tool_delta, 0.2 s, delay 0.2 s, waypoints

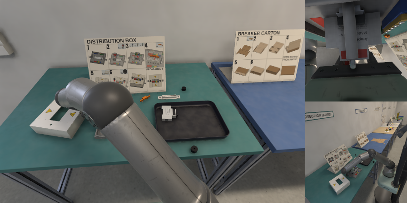R -135 480 428, 89 45 6, -7 0 100, 53. Base. Camera 548, 0 69 72, 100 0 0

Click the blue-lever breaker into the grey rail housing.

R504500502500502499500 B500500500
